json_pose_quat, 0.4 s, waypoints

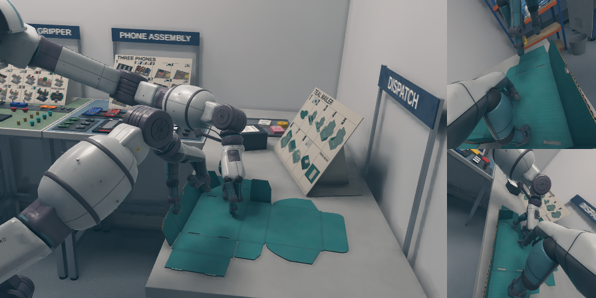R 656 -70 966, 18 -4 -98, 58 81 7, 68, tips 21 -2 153, 21 118 155, 9 54 93. L 757 81 868, 1 0 -100, -21 98 0, 42, tips 21 -15 148, 22 -101 149, 9 -54 93. Base. Camera 705 -994 1447, 2 93 -36, 100 -1 4
{"right": {"position": [0.656, -0.070, 0.966], "rotation": [0.091, 0.310, 0.946, 0.009], "gripper": 0.068, "thumb": [0.021, -0.002, 0.153], "index": [0.021, 0.118, 0.155], "middle": [0.009, 0.054, 0.093]}, "left": {"position": [0.757, 0.081, 0.868], "rotation": [0.004, -0.105, 0.994, 0.001], "gripper": 0.042, "thumb": [0.021, -0.015, 0.148], "index": [0.022, -0.101, 0.149], "middle": [0.009, -0.054, 0.093]}, "base": [0.000, 0.000, 0.000]}

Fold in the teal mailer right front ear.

{"right": {"position": [0.611, -0.074, 0.966], "rotation": [0.135, 0.434, 0.890, 0.034], "thumb": [0.022, -0.002, 0.154]}, "left": {"position": [0.755, 0.081, 0.852], "rotation": [0.000, -0.104, 0.995, -0.001], "thumb": [0.022, -0.015, 0.149], "index": [0.021, -0.102, 0.150]}, "base": [0.000, 0.000, -0.001]}
